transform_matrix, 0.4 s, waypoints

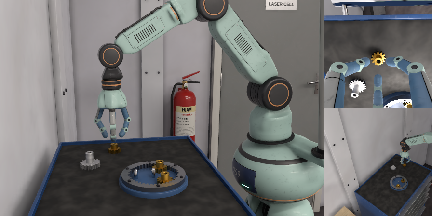R 529 -50 59, -1 0 -100, -76 65 1, 40, tips 0 -28 146, 24 14 147, -24 14 146. Base. Camera 709 926 364, -33 -92 -22, -94 33 0
matrix: -0.648 -0.761 -0.008 0.529 -0.761 0.648 -0.001 -0.050 0.005 0.005 -1.000 0.059; gripper: 0.040; thumb: 0.000 -0.028 0.146; index: 0.024 0.014 0.147; middle: -0.024 0.014 0.146
base: 0.000 0.000 0.000

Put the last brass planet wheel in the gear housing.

matrix: -0.647 -0.762 -0.005 0.528 -0.762 0.647 -0.005 -0.048 0.007 0.001 -1.000 0.034; gripper: 0.032; thumb: 0.000 -0.024 0.146; index: 0.020 0.012 0.147; middle: -0.021 0.012 0.146
